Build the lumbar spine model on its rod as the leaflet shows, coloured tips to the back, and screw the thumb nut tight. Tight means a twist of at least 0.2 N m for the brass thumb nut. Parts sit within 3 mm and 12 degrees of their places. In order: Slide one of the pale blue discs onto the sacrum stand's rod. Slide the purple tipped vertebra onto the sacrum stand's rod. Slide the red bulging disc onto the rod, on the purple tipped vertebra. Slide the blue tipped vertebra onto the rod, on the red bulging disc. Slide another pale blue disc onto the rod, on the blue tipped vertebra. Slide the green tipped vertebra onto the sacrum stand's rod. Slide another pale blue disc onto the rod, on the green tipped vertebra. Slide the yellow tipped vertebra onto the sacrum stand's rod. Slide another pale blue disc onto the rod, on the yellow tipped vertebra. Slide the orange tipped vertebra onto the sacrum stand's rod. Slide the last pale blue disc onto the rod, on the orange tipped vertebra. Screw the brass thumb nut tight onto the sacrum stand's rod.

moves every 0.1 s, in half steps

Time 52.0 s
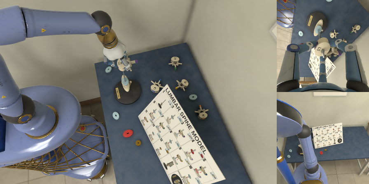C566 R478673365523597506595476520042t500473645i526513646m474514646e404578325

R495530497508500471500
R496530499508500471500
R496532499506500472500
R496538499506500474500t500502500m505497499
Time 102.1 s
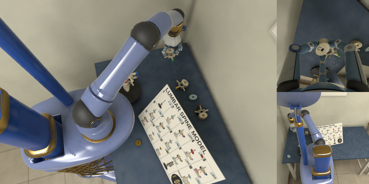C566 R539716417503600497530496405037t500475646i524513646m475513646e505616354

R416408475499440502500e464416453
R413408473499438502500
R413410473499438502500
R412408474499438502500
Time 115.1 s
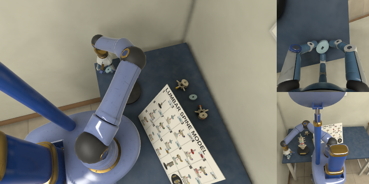C566 R450744404496600502418496557037t500475647i523513647m476514647e494641350

Rt500505500i496497500m504498500
R500506500t500504498i497498498m503498498
Rt500508497i493496497m507496497
Rt500510496i488494495m512493495
hold
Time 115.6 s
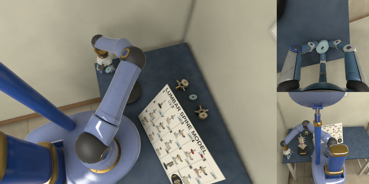C566 R450745404496600501418496557035t500476647i522513646m477513646e493641350

R500496500m511493496
R500480500i490494496
R503454497500506500500e510476489
R509430494500514500500e516464482
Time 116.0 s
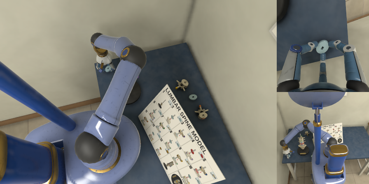C566 R450740403496600502419496558034t500476647i522513646m477513646e494638348

R519414491500530500500
R531402482500548500500
R540394476500562500500
R545392471498570500500
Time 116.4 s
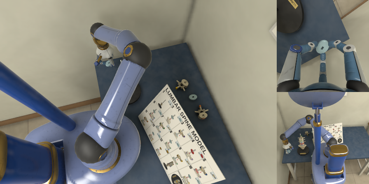C566 R456719400497600504442495582034t500476647i522513646m478513646e498622340

R545392471498574500500e514424439
R545394471498576500500e510430438
R546396470498576500500
R546396469498576500500
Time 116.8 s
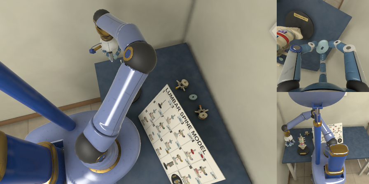C566 R465696393499600505495495600034t500476647i522513646m478514646e500606326

R545396465498576500500i491493496m509492496
R542396461498578500500
R541398457498578500500e474442426
R542400451498578500500e467446423
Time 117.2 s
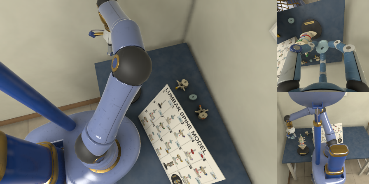C566 R473673384502600505551495586034t500476647i521513646m477513646e495591309

R540410443498578500500e455446422
R535420438498576500500e443450425
R530438437498570500500e437458433
R523458443498558500500e435466443
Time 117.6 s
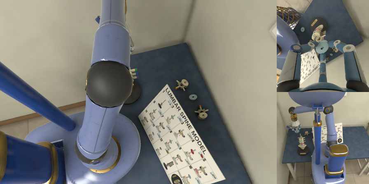C566 R480656372503600504589495546034t500476647i521513646m477513646e483580292

R516478455498544500500e444478462
R510498471498528500500e462488478
R504508483498514499500e481496490
hold
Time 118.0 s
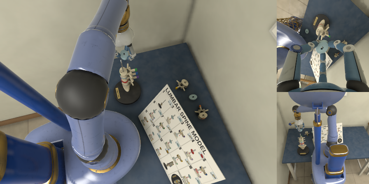C566 R483655365504600502597495524034t500476647i521513646m477513646e474577286

hold
hold
hold
R500500500i492492496m509491495
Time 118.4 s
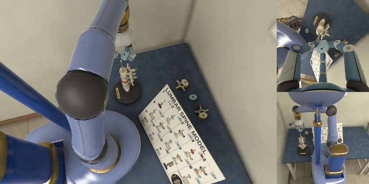C566 R483655365505600502597495524034t500476647i521513646m477513646e474577286

hold
hold
R498500500
R494502499500502502500
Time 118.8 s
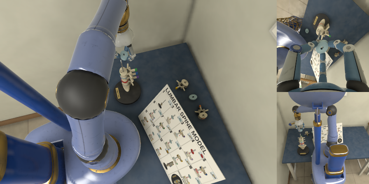C566 R482655365504600502597495524034t500475647i522512646m478513646e474577287

R492506500
R492506500
R492506500
R491506498500502500500
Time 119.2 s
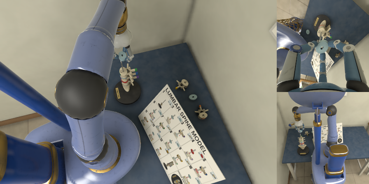C566 R480656365504600502597496523034t500475647i522512646m478513646e474577287

R491506498
R492506500t500510496i492494497m508492497
R492506500
R494506499500502500500
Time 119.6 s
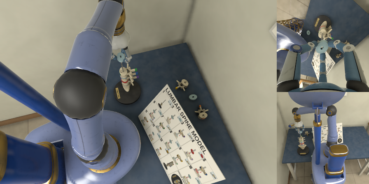C566 R478658365504600502597496522034t500475647i522512646m477513646e473577287

R496508499
R498510499
R500510500
R500510500
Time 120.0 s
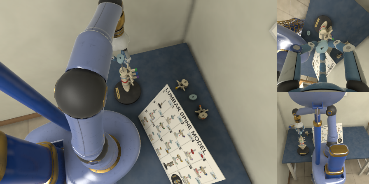C566 R478660365504600502598496522034t500475647i521512646m477513647e473577287

R500510500
R500508500
R500508500i493494497m508491496
R500510500
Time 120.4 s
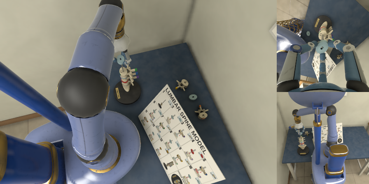C566 R478662365504600502598496522034t500475647i521512646m477512647e474577287

R500508500
hold
hold
hold
R500510500i495494497m507492496
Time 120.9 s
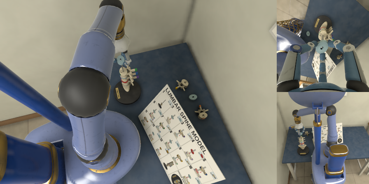C566 R478663365504600502598496522034t500475647i521512646m477512647e475577288

R500522500t500509497i496495498m506493497
R500534500t500508497
R498546499i497495498m505494497
R500556498
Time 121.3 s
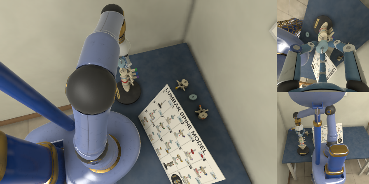C566 R478671365504600501598496522035t500475647i522512646m477512646e478578290

R500560498i497496498
R500554500502500500500t500507497
R500540500m504494498
R500528498
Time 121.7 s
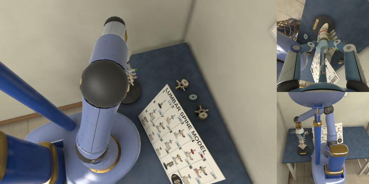C566 R478682365504600502597496522035t500475647i522512646m477513646e483581294

R500520498t500506498i498497499m503496498
Rt500502500i499499500m501499500
R500502500t500499500i501500500m499500500
Rt500498500i501501500m499500500
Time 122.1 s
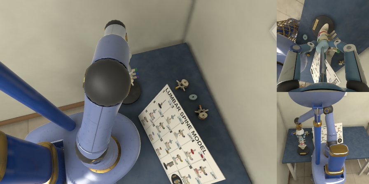C566 R478685365504600502597495522037t500474647i523512646m477514646e484581295

Rt500498500i501501500m498500500
Rt500498500i502501500m497501500
Rt500494500i505503500m495503500
Rt500494500
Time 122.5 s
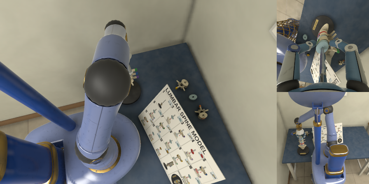C566 R478685365504600502597495522046t500469647i527515646m473516646e484581295

hold
hold
Ri501501500
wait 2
R502484500e501498494
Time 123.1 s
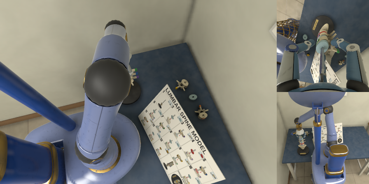C566 R478684365504600502597495522051t500466647i529516646m471517646e484581295

R501468498500498500500
R508462492500486500500
R518464490500472500500
R535476483498450500500
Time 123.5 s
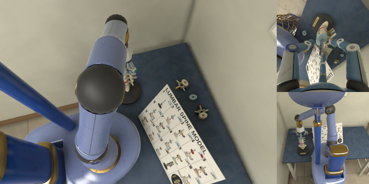C566 R481677363504600503593495537051t500466647i529517646m471517646e482579290

R548490478498430500500t500497499i502502500m498501500e531506476
R557500480500420500500m497502500e550514476
R562508485500418500500t500498500e561522481
R566514493500420500500e571530487
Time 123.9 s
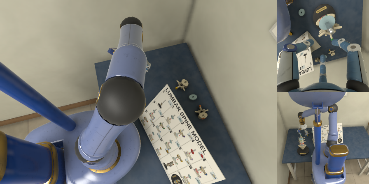C566 R495677359501600505555495583057t500464646i531518646m469518646e491582285

R571518497500418498500e578540492
R577524502500418498500
R578528508500418498500
R581534514500418498500
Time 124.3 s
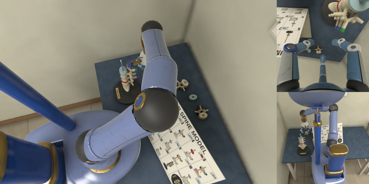C566 R513683360498600505496495600057t500464647i531518646m468519646e509592283

R580538516500418498500
R578544518500418498500e569572512
R577548521500418498500
R575554521502418500500
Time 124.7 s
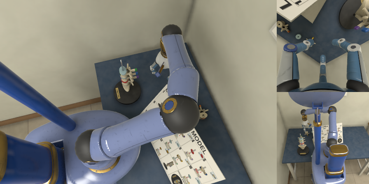C566 R531693364495600502438495578057t500464647i531518646m468519646e524608286

R575558521501418498500
R575562521501418498500
R573564522501418498500e538578520
R571566522501418498500
